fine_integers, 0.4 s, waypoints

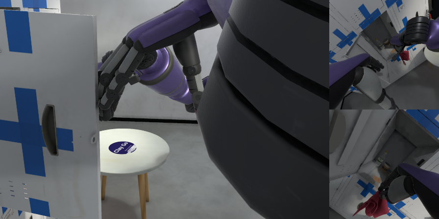R 939 -190 663, 30 2 -96, 95 7 30, 0, tips 25 70 218, 40 91 221, 7 89 219, -22 88 213, -48 91 191. L 661 2 816, 0 0 -100, -100 0 0, 168, tips 26 18 216, 37 -182 218, 7 -183 219, -22 -184 213, -49 -181 180. Camera 681 562 1010, -6 -94 -33, -100 5 6
93925,-18968,66342,19905,21359,3249,0,2469,6991,21779,3985,9059,22077,692,8934,21874,-2152,8783,21293,-4835,9116,19096,66136,227,81564,-22205,22217,7,16800,2624,1847,21621,3687,-18236,21831,695,-18293,21925,-2194,-18395,21275,-4914,-18070,18005

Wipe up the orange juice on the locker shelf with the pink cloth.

102617,-16050,64164,19915,21372,3164,0,3035,10761,20262,3506,6726,21146,823,7973,21457,-2155,8794,21300,-4836,9119,19099,66213,293,81493,-22209,22217,3,16800,2623,1846,21621,3688,-18236,21831,694,-18294,21925,-2194,-18396,21275,-4915,-18074,18003
